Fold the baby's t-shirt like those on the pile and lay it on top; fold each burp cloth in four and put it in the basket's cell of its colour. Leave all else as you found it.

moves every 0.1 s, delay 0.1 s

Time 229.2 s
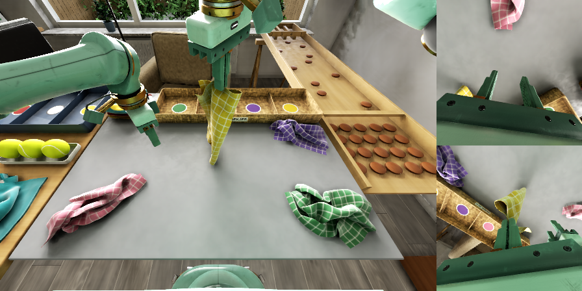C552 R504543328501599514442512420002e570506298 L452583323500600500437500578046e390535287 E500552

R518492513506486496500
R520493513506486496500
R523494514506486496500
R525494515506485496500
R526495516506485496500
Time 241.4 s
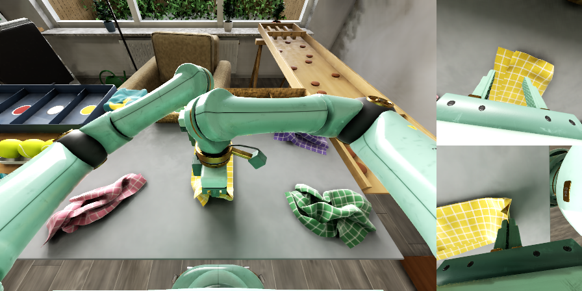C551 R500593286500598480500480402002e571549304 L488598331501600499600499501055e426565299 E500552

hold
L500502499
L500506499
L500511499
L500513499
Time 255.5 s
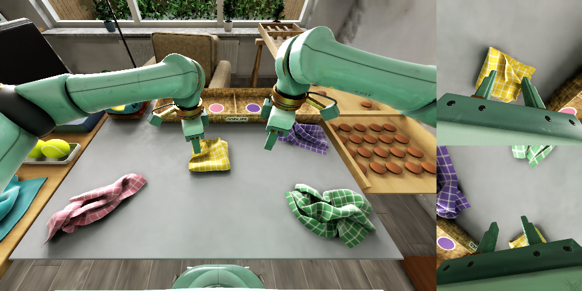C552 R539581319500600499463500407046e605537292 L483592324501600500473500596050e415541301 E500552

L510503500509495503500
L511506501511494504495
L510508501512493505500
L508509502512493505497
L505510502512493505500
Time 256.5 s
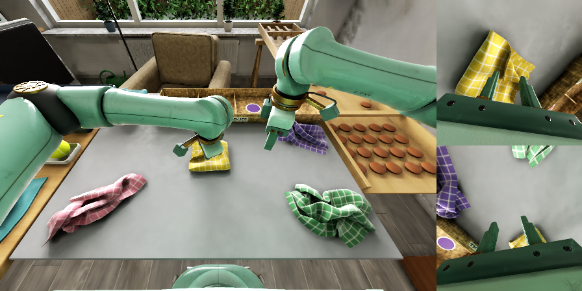C552 R539581319500600499463500407046e605537292 L490602325485594530457467584040e426541304 E500552

L497504503500499500500
L496501505500496500500
L494500507500494500500
L492500508500492500500
L491499509500491499500
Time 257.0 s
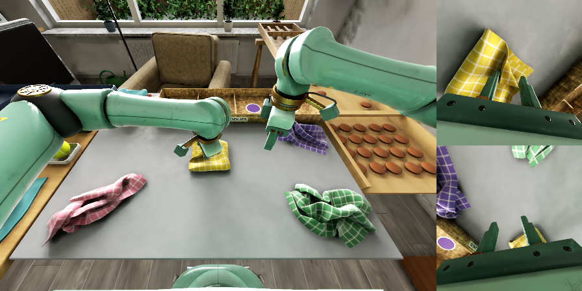C551 R539581319500600500463500407046e605537292 L488604328483594529452467581040e426543304 E500552

L490499510500490499500
L489499509499489499500
L489500508499488499500
L489500507498487499500
L488500507498488499500
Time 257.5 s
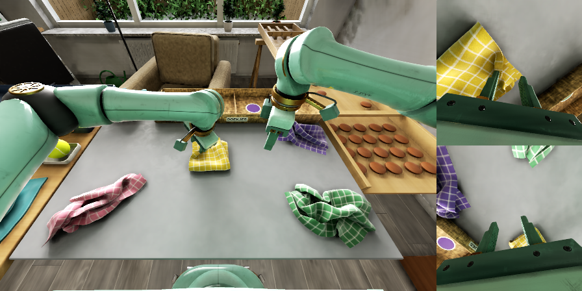C551 R539581319500600500463500407046e605537292 L482604333480595524436469570040e424542304 E500552

L488500507499489498500
L489500507499491498500
L489499507498493498500
L489499507498495498500
L489500507499495498500
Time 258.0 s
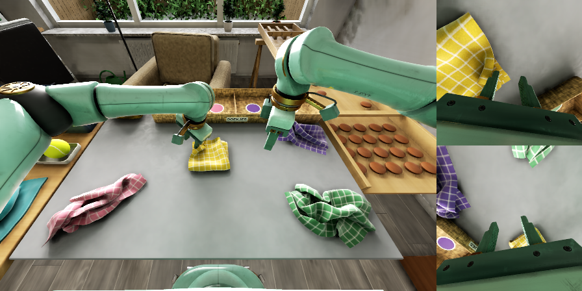C552 R539581319500600500463500407046e605537292 L477604337479596517424473559040e421541303 E500552

L490501506499496499500
L491500505499497499500
L493499503499498499500
L495496501498500497500
L496493499496502494500
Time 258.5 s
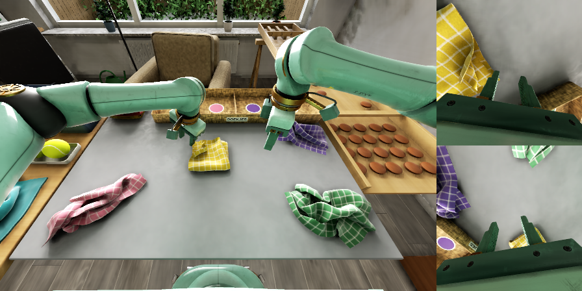C552 R539581319500600499463500407046e605537292 L472605340481597514420476555040e418542302 E500552

L495489496494504491500
L494485494492506489500
L493482493492507489500
L493481491493509491503e483500493
L493481486495512495500e484498493
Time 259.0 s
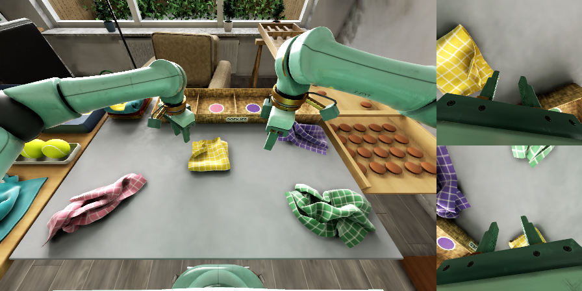C552 R539581319500600499463500407046e605537292 L469597338498600503424497564041e410541299 E500552

L492480480498514499500
L493479476500515500500
L495480474500514500503
L496485478500511501500
L497489484499507501500
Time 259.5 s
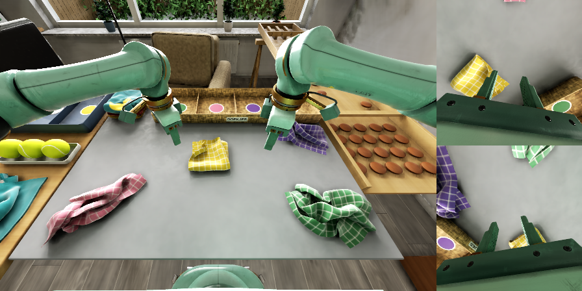C551 R539581319500600500463500407046e605537292 L465587327501600500442501581046e401538295 E500552

L499494491499504500500
hold
hold
hold
L504501499500504501500
L507503500500508500500
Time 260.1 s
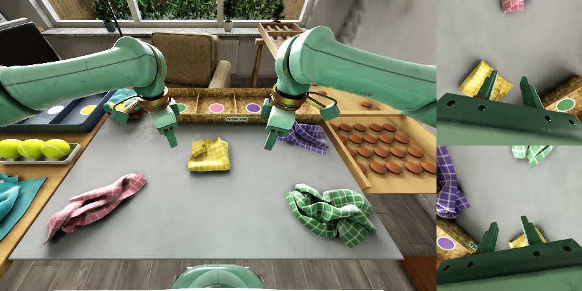C552 R539581319500600499463500407046e605537292 L465585324501600499446501584046e399536294 E500552

L512505501500512500500
L515506502500516500500
L516507502501518500500
L516507502501518500500
L516507501500517500500
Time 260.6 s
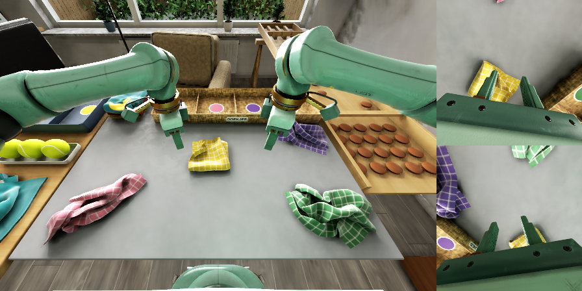C552 R539581319500600500463500407046e605537292 L471588325501600499467501594046e405539297 E500552

L516507502500517500503
L516507502500517499500
L516507502501518499497
L516508501501518500500
L516508502501518500500e516514504
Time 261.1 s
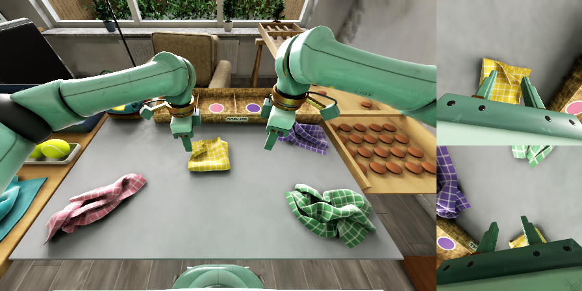C552 R539581319500600500463500407046e605537292 L479592326501600499498501600047e412544300 E500552

L516507502500517500500e516514503
L515507502500517500500
L513505501500514500500
L509504500500509500500
L504501500501505500500
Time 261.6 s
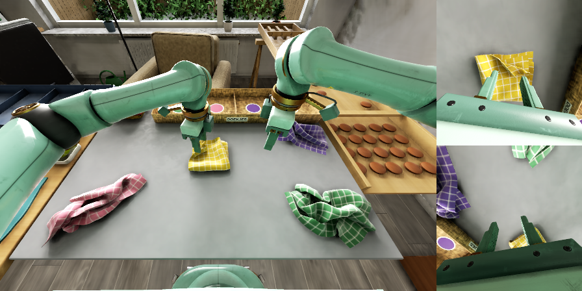C551 R539581319500600499463500407046e605537292 L487596327500600499528501596044e420551302 E500552

L502500500
hold
hold
L499499500500495500503
L499499500500491500496
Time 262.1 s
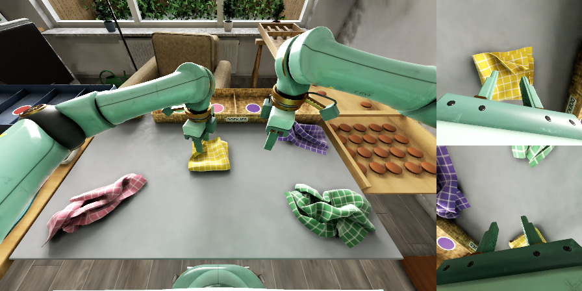C552 R539581319500600499463500407046e605537292 L488597327500600499532501595044e422551302 E500552

L500500500500487500500
L501500500500484500500
L501500501500482500500
L501500500500482500496
L500501500500482500500
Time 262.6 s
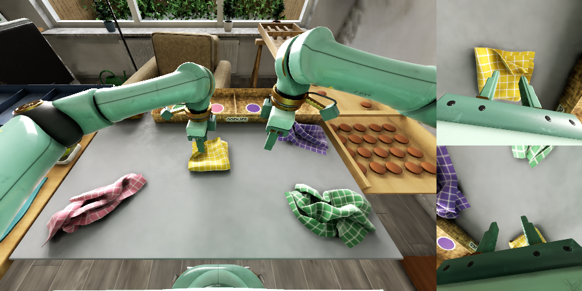C552 R539581319500600499463500407046e605537292 L488597328500600499509501600040e421549302 E500552

L500500500500482500500
L500501501500482500500
L501501500500482500495
L501501500500482500500
L500502500500482500500
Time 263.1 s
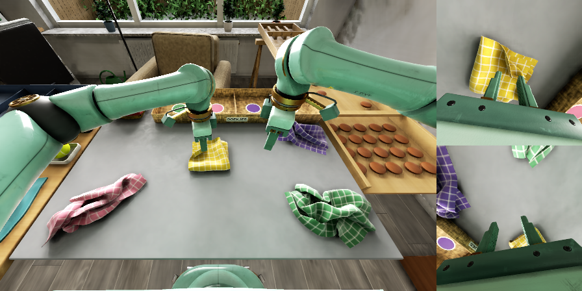C552 R539581319500600499463500407046e605537292 L489598328500600499476501597031e422546303 E500552

L500503500500482499500e499501500
L500503500500482500497
L500504499500484500500
L501505499500486500500
L500510499500491500500
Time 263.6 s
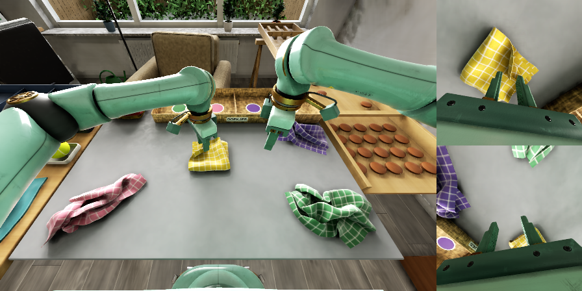C552 R539581319500600499463500407046e605537292 L489599328501600499446501584028e422545303 E500552

L500514499
L500514499
L500509499
L500504499
hold
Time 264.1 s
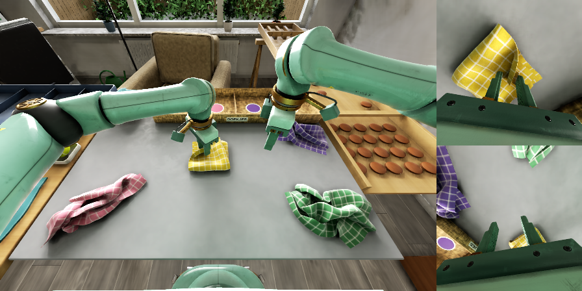C552 R539581319500600499463500407046e605537292 L489605328501600499440501580028e422549302 E500552

hold
L500499500500500500486
hold
L500499500
hold
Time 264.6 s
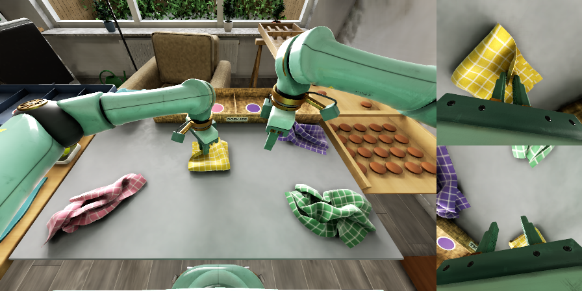C552 R539581319500600500463500407046e605537292 L489606328501600499440501580014e422549302 E500552

L499500500500500500486
hold
L499499501
hold
hold
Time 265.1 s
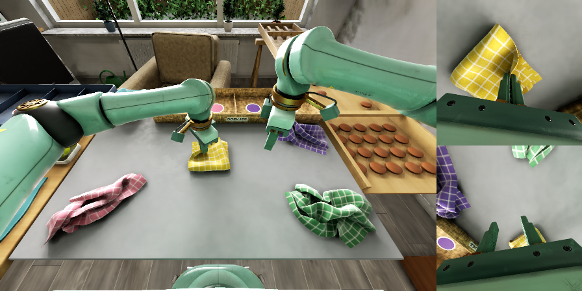C552 R539581319500600499463500407046e605537292 L489606329501600499440501580002e422549302 E500552

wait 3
L498497500500497499500
L497493501500493497500
L495490501500489496500
L494489501500487496500
L494491502499486495500
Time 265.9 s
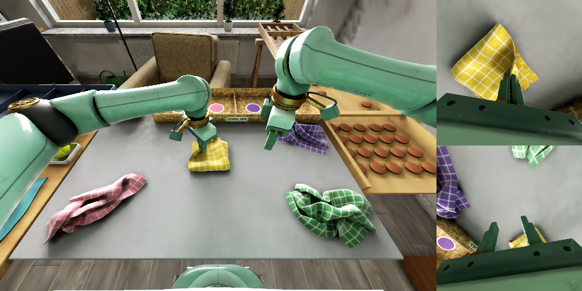C552 R539581319500600499463500407046e605537292 L488603329504600500433503574002e419548302 E500552

L494494503498485494500
L493497503498485493500
L493498503498486493500
L494499502498486493500
L494499503497486493500
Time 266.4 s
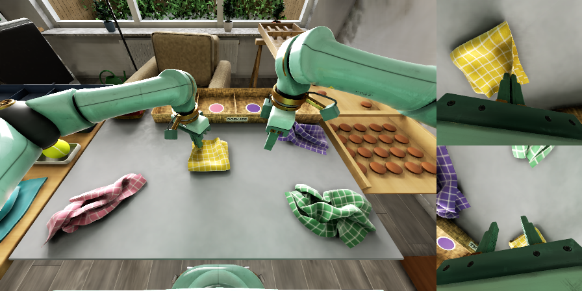C552 R539581319500600499463500407046e605537292 L484601331515599499417513554002e412547299 E500552

L493499504497486493500
L493499504497486493500
L493501504497486493500
L494502504496486492500
L494504504496486492500
